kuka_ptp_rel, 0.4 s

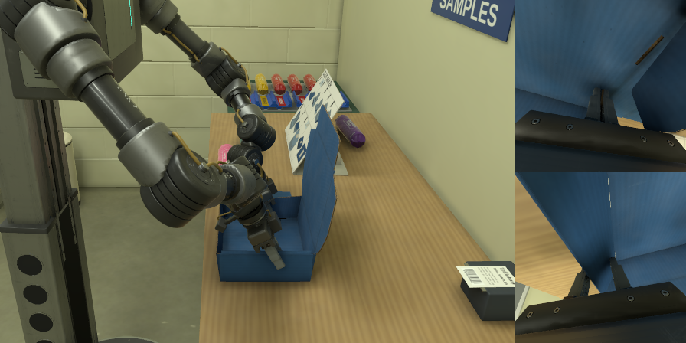R joints 45 26 -90 92 -34 -56 118, 489 -119 59, 46 9 -88, -7 100 6, 34. L joints 45 17 -90 79 -53 -61 151, 473 137 18, 37 15 -92, -30 95 3, 3. Torso joints 941. Base. Camera 456 -1122 757, -2 90 -43, 100 3 3

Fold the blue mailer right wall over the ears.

R: PTP_REL {A1 -0.36, A2 -1.01, A3 -0.72, A4 -2.02, A5 0.79, A6 -0.13, A7 -1.05}
R: GRIP(32.7)
L: GRIP(3.4)
